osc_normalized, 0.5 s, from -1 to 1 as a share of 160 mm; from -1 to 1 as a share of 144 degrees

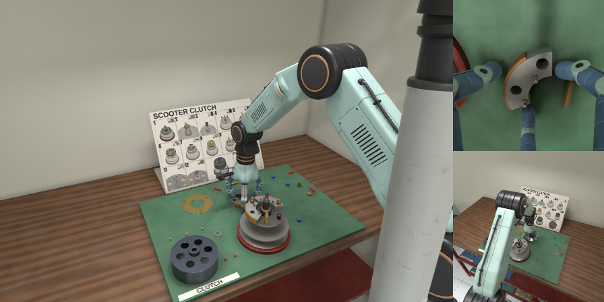R 525 71 36, 0 0 -100, 88 -48 0, 65, tips 0 -41 146, 35 20 146, -35 20 146. Base. Camera -172 471 654, 79 -38 -48, -42 -91 1

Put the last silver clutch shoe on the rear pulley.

[0.000, 0.000, -0.005, 0.000, 0.000, 0.000, 0.24, 0.000, 0.044, -0.006, -0.055, -0.028, -0.006, 0.049, -0.027, -0.006, 0.000, 0.000, 0.000]
